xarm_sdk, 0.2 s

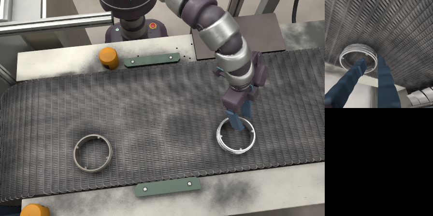R 748 365 48, 25 27 -93, -73 68 0, 40. Camera 1024 54 983, -34 3 -94, 12 99 -1
arm.set_servo_cartesian([748.2, 365.4, 47.7, -179.9, 21.8, -132.8])
arm.set_gripper_position(292)

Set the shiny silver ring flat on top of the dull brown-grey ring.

arm.set_servo_cartesian([753.0, 372.0, 29.4, -179.6, 22.3, -132.8])
